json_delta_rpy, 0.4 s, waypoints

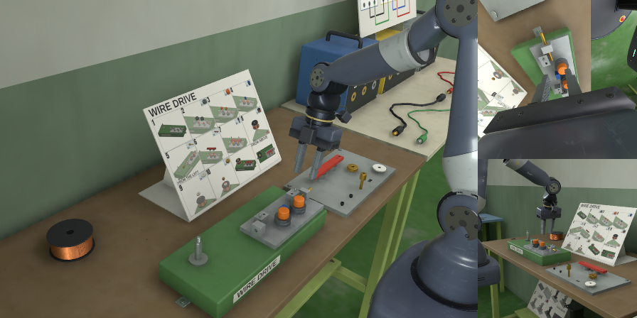R 434 -6 159, -1 23 -97, -100 -2 0, 32. Base. Camera -40 824 719, 55 -67 -49, -76 -65 4

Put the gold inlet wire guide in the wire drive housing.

{"arm": {"position": {"x": -25.1, "y": -142.7, "z": -15.5}, "rotation": {"roll": 28.5, "pitch": 0.4, "yaw": 0.3}}, "base": {"forward": 0.0, "left": 0.1, "turn_left": 0.0}}
